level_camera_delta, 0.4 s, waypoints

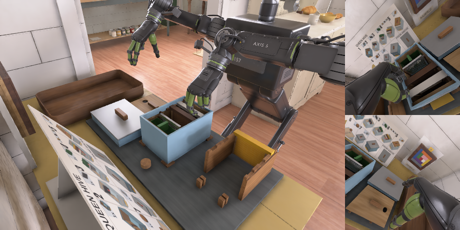R -105 310 831, 0 100 0, -75 0 -66, 96, tips 15 -12 123, 23 106 124, 6 106 125, -10 40 66, -21 39 60. L 85 389 595, 5 100 2, 75 -5 66, 25, tips 15 -27 125, 24 -66 125, 7 -66 126, -10 -40 59, -22 -41 54. Base. Camera 549, 0 57 82, 100 0 0

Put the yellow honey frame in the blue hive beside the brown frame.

R500500500500500500500t500500500i500500500r500500500l500500500 L631500420494499509499t500499500i500500500m500499500r500499507l501501505 B500500500
